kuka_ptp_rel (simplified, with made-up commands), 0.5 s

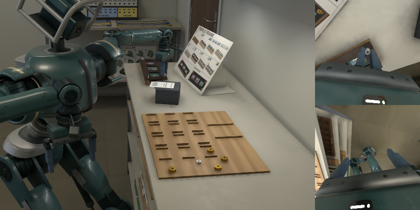R joints 118 72 -100 131 -73 97 -95, 320 -273 939, 0 0 -100, -44 -90 0, 110. L joints 85 126 -87 67 -87 90 -61, 20 758 864, 0 0 -100, -4 -100 0, 15. Torso joints 280. Base. Camera 991 -958 1513, -47 79 -39, 86 51 3

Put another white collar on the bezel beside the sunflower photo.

L: PTP_REL {A1 0.93, A2 -0.01, A3 -2.46, A4 0.16, A5 0.14, A6 -1.80, A7 0.06}
L: GRIP(30.1)
